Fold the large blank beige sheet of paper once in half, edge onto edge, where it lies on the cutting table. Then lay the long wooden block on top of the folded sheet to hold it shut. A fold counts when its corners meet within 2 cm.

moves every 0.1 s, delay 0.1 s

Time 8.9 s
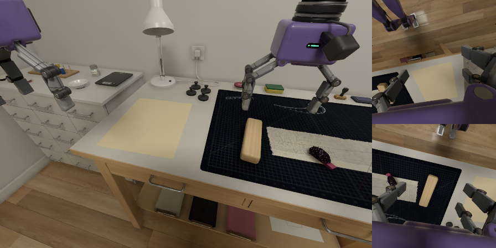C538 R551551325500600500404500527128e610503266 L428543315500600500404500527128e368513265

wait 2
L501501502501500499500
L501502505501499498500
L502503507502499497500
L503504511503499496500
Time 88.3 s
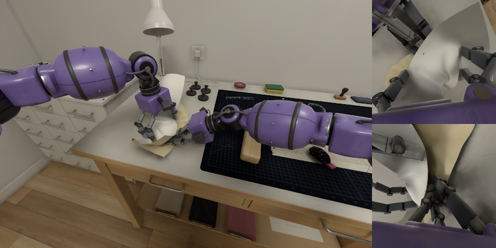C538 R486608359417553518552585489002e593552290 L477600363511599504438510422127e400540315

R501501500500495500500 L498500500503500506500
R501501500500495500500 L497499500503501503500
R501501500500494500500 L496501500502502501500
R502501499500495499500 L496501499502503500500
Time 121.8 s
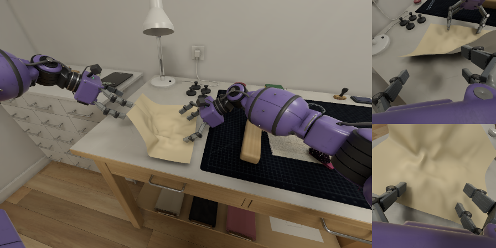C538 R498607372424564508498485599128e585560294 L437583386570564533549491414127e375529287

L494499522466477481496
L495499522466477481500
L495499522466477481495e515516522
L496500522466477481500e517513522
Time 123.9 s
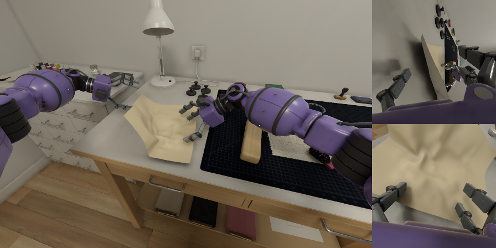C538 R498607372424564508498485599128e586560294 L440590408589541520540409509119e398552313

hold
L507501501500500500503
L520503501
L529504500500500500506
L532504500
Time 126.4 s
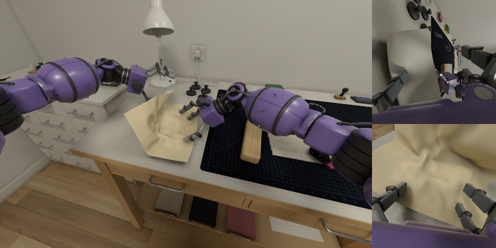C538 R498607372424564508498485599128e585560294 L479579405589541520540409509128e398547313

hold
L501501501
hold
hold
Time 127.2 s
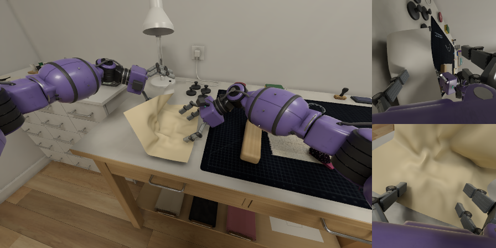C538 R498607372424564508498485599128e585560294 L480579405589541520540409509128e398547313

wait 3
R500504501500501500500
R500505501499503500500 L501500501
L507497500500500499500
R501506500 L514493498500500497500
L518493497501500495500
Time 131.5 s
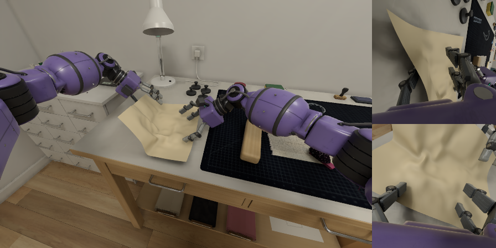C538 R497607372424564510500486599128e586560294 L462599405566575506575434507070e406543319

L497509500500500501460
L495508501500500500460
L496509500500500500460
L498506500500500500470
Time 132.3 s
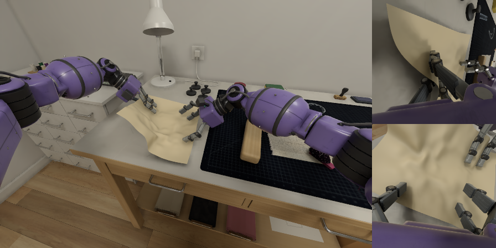C538 R497607372424564510501486599128e586560293 L460603405565576507575435507000e405545318

R502506500499500500500
hold
hold
hold
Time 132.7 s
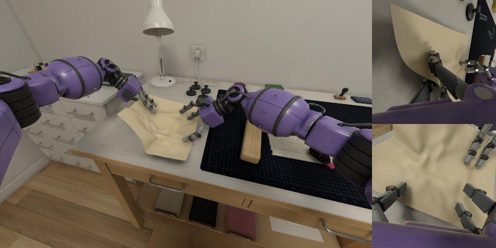C538 R497607372424564510501485599128e586560293 L460603405565576507575435507000e405545318

hold
hold
hold
hold
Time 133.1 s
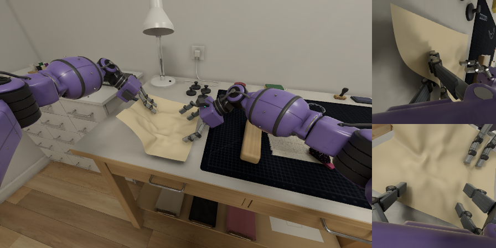C538 R497607372424564510501485599128e586560293 L460603405565576507575435507000e405545318

R500501499504498501500
R500498499508497503500
R504498499508502505500
R507500500504508507500
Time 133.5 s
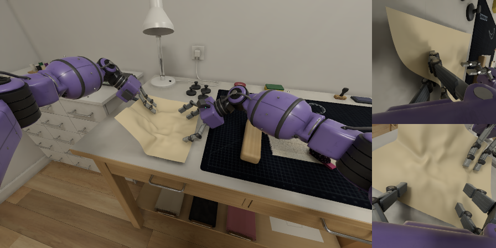C538 R498605372421560515501477597128e590562290 L460603405565576507575435507000e405545318

R508504500499509507500
R507506501495508505500
R505507501495506502500
R503507500496503501500 L500499500500500502500
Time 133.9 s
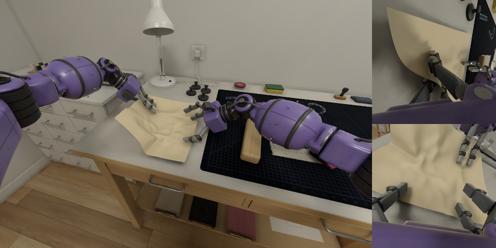C538 R500606372419554522515483597128e594565287 L460603405565576507575435507000e405545318

R502506499497502500500 L503494500503501511500
L505489500506503520500
L507486499507504525500e506468503
R502506499498500500500 L508486499507504525500
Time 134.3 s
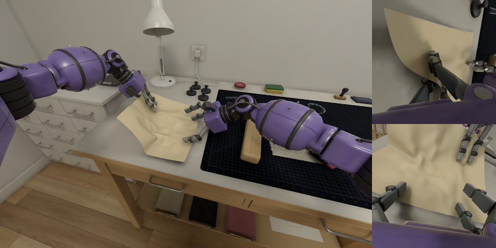C538 R500606372419554523516483597128e594565287 L462599404545589510589455500000e406536319

L510486499508505525500
L512488498508506524500
L514488498508506522500
L516490498507506520500
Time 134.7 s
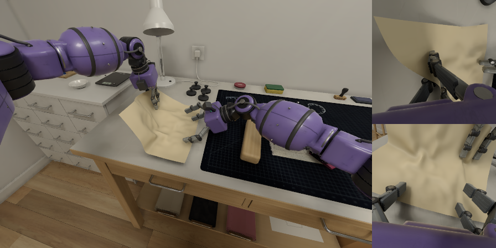C538 R500606372419554523516483597128e594565287 L466593403513597520599489489000e412527321

L519492498505506517500
L520494497503505513500
L520497496501504509500
L521499496500504507500
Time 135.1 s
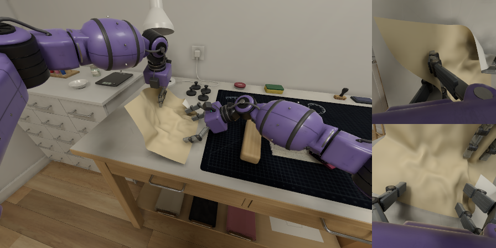C538 R500606372419554523516483597128e594565287 L474590402494596526598511482000e421523324

L522501497499504504500
L521501497498503501500
L514502497
hold
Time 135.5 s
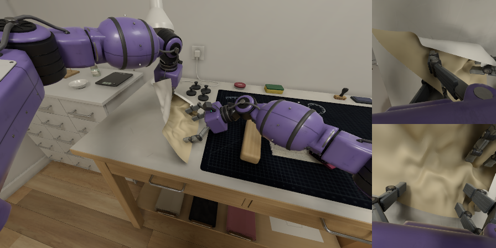C538 R501607372419554523516483597128e595565287 L481589401491596526596515478000e427523326

L503502499
L502502500
hold
hold
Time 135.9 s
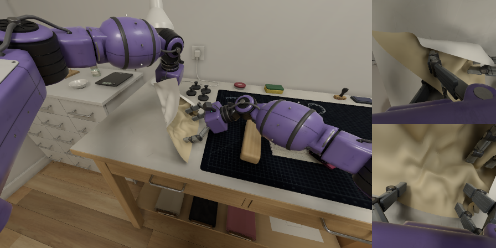C538 R501607372419554523516483597128e595565287 L481589401491596526596515478000e427523326

hold
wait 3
L491503501500499498500
L480503503500497497500
L474504504499495494500e479500492
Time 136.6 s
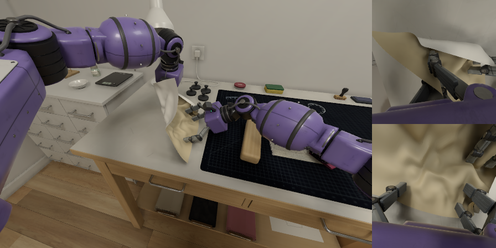C538 R500607372419554523516483597128e594565287 L478590401492596526597514479000e423524325

L475505505498495490500e478501492
L477508505496494486500
L479510505494494481500
L481514504492493477500
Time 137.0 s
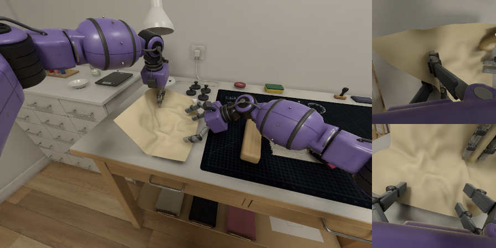C538 R500606372419554523516483597128e594565287 L469592403506597521599496487000e413526322

L482515504491493475500
L485516504491494473500
L486516504492495472500
L487516504492496471500
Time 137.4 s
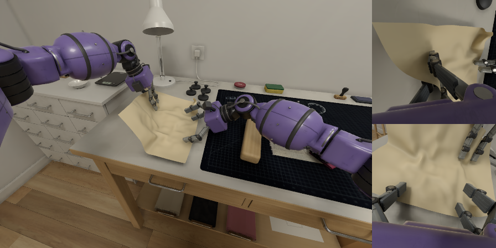C538 R500606372419554522515483597128e594565287 L463598404542590511591458499000e406536319

L488515504493497473500
L491510503497498483500
L495504502
hold
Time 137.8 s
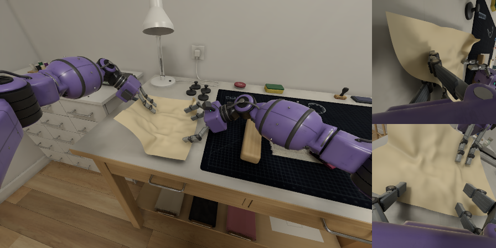C538 R500606372419554522515483597128e594565287 L460603404568573506573432506000e405546318

L497501502500500501500
L496501502
hold
hold
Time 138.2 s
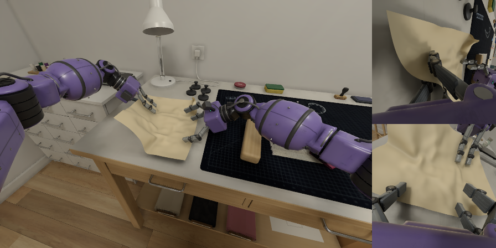C538 R500606372419554522515483597128e594565287 L460603405568573505573431506000e406546319

hold
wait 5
L499497502500499500520
L501493502500499499540
L502491502501499498540
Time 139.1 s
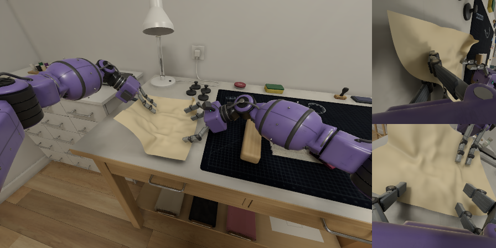C538 R500606372419554522515483597128e594565287 L460602405569572506572431506000e406546319

L502492503501498497540
L499492504501498496540
L497493504500498495540
L496493505500498495540
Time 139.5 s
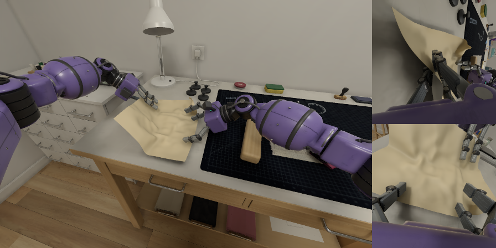C538 R500606372419554522516483597128e594565287 L460598406572568508568427507025e404546318

L496492505501498496540
L496492505501498496538
L495492505501497495540
L495493505500497495524
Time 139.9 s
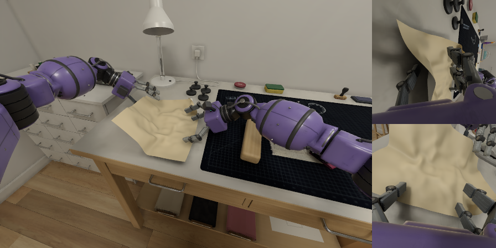C538 R500606372419554523516483597128e594565287 L458594408577563511563423509095e403546317

L495493505500498496500
hold
L500499501500500499500
hold
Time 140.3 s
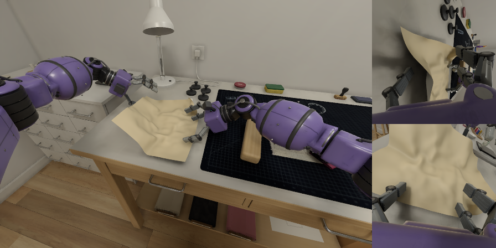C538 R500606372419554522516483597128e594565287 L456592409579559514559420510110e403547317

hold
hold
hold
L482496498500501500484
L464491496500502500466
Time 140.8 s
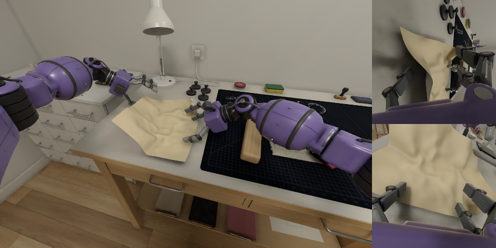C538 R500606372419554522516483597128e594565287 L454591409580559513558419510110e403546317

L460487495500502500500
L469485495500503500460
L480481495500503500460
L491478496500503500460
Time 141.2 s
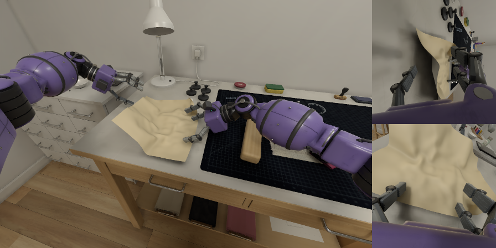C538 R500606372419554522516483597128e594565287 L440584406580559510558419507072e403544317

L499476496500503501465
L505478496499503500470
L516485496499503500500
L527494495500503500487
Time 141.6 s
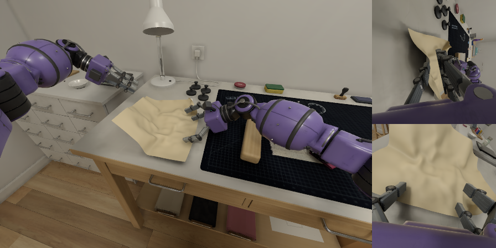C538 R500606372419554522516483597128e594565287 L442575404580559506559419505022e403540317

L539502495500503499500
L546510495500503498492e499501499
L547518496500503499500
L541522496500502499500
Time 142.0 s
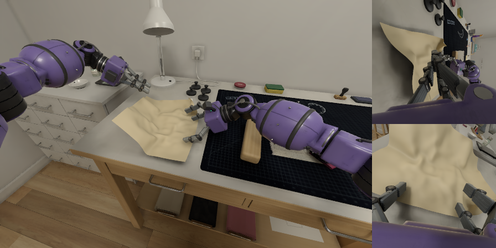C538 R500606372419554522516483597128e594565287 L461579402581558503558419502003e402540316

L533528496500501499500
L525531498500501498500
L517531499
L508530500
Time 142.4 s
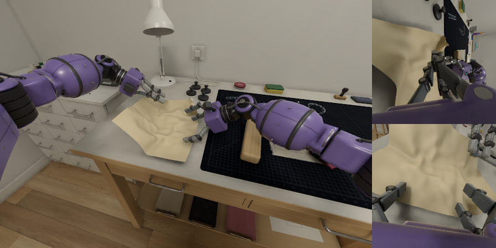C538 R500606372419554522516483597128e594565287 L472591400582557501557418501003e404547318

L500527501
L493524502
L492521502500501500500
L492519502
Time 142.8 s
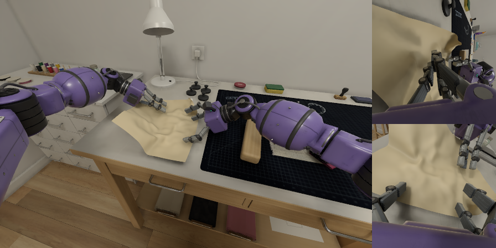C538 R500606372419554522516483597128e594565287 L471602401583556501556417501003e406552318

L494517502500500500500
R502505499 L495515501
R507495498 L497509501
R514483497498500500490
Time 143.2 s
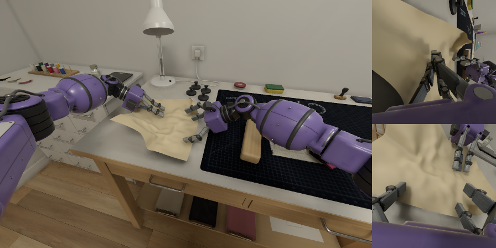C538 R501606371419555522516484597128e595565286 L468607401583556501556417501002e408556319

R522474497e516483493
R529475495498501501490e519483490
R533478496495504502500
R532483499490508503500
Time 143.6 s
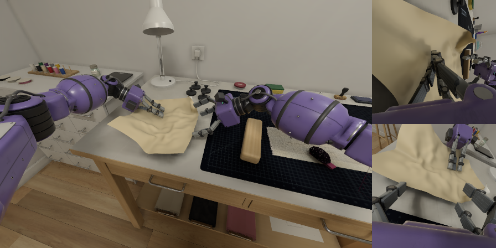C538 R513595370419554522519488597118e603558282 L468608401583556501556417501002e408556319

R524489503482514507476
R516493507474520510463
R511496510468525511500
R508496512465527512472
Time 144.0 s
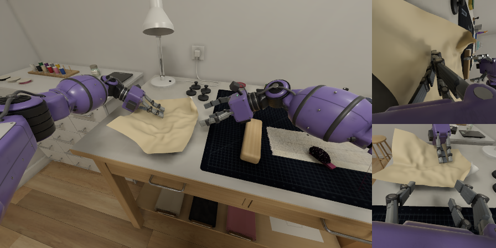C538 R521592372419553526545527585081e607554280 L468608401583556501556417501002e408556318

R507497512464528513500
R507498512464528512480
R508497512464528512500e499479503
R508498512464529512480
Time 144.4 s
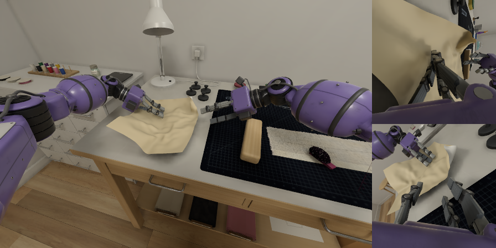C538 R524590377421553531561571534053e606547281 L468608401583556501556417501002e408556318

R508498512465529512500
R507498511467526511500
R505499506479516507500
R501500502493506503500
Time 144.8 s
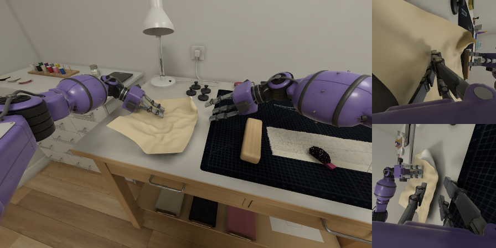C538 R527589382425556535551583478040e604540283 L468608401583556501556417501002e408556318

hold
R500500500
R500500500500500499500
R499500500500500500518
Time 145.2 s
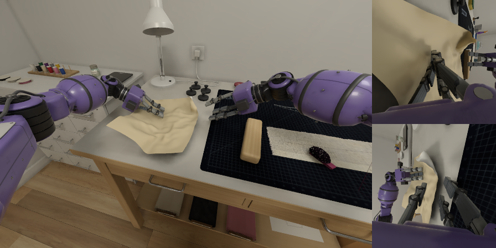C538 R527589382425556535551583476040e605540283 L468608401583556501556417501002e408556318

R493502502501498502500 L500502500
R488505505502496504536 L500504500
R485506507502495505500
R485505506502495505536
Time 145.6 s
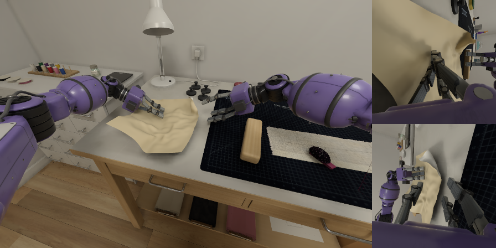C538 R523591383420551532547586480076e601545285 L468608401583556501556417501001e408556319

R485504506502495505500
R484504506502496505523
R481504507502496504500
R479502507501496504518
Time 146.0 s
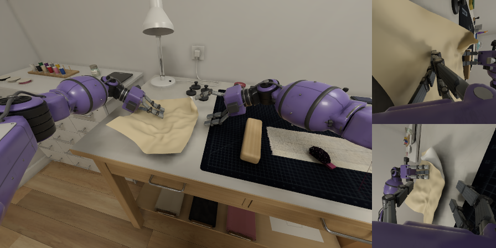C538 R516592386415545528543589486109e594552290 L468608401583556501556417501001e408556319

R476501507501497503500
R474500508501498502513
R473499508501498501500
R474500507500498501500
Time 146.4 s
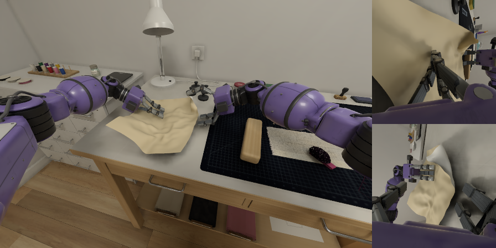C538 R505593389412541525540591489128e585555295 L468608401583556501556417501001e408556319

R475500506
R476500506
R476499505
R477500505
